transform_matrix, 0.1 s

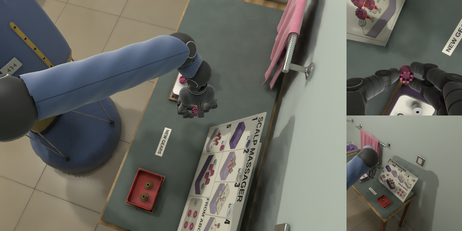R 758 148 95, 0 0 -100, -84 -54 0, 16, tips 0 -20 176, 15 19 178, -15 18 178. Camera 942 -239 1114, -23 30 -93, 87 48 -5
matrix: 0.536 -0.844 -0.001 0.758 -0.844 -0.536 0.001 0.148 -0.001 0.000 -1.000 0.095; gripper: 0.016; thumb: 0.000 -0.020 0.176; index: 0.015 0.019 0.178; middle: -0.015 0.018 0.178

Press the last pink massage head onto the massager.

matrix: 0.593 -0.805 -0.002 0.751 -0.805 -0.593 0.002 0.159 -0.002 0.001 -1.000 0.110; gripper: 0.001; thumb: 0.000 -0.010 0.173; index: 0.015 0.011 0.175; middle: -0.015 0.011 0.175
